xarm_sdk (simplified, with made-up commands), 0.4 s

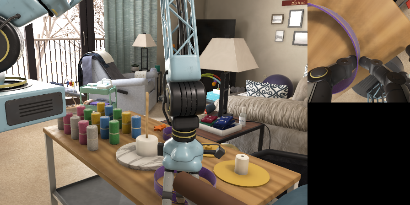R 348 -368 48, 10 6 -99, -86 -50 -12, 0, tips 0 -12 176, 30 95 176, 0 10 178, -30 94 176. Camera -226 -736 473, 75 61 -24, 64 -77 1
arm.set_servo_cartesian([347.7, -367.8, 48.0, -173.0, 0.1, -60.0])
arm.set_gripper_position(0)
arm.move_thumb(0.0, -11.7, 176.1)
arm.move_index(30.3, 94.5, 176.2)
arm.move_middle(0.0, 9.8, 177.9)
arm.move_ring(-30.3, 94.0, 175.9)

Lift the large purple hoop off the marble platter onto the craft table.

arm.set_servo_cartesian([346.9, -367.7, 45.2, -172.9, 0.1, -60.0])
arm.set_gripper_position(3)
arm.move_thumb(0.0, -5.4, 173.0)
arm.move_middle(0.0, -1.8, 173.0)
arm.move_ring(-30.3, 94.0, 175.8)
